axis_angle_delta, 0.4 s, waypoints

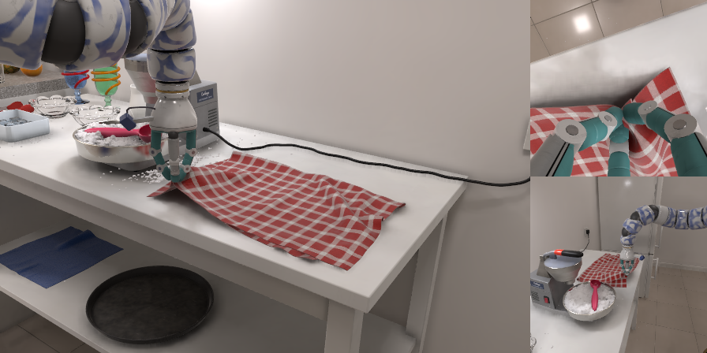R 508 -267 63, 0 0 -100, 74 67 0, 0, tips 0 -3 148, 11 7 147, -6 4 149. Camera -137 -893 406, 78 51 -36, 56 -83 3

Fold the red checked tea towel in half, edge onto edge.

position: -1.2 -0.1 -2.6; rotation: -0.96 -0.24 0.18 6.9; gripper: 5.5; thumb: 0.0 3.4 -2.9; index: -4.0 -2.3 -3.8; middle: 4.3 -2.5 -4.7
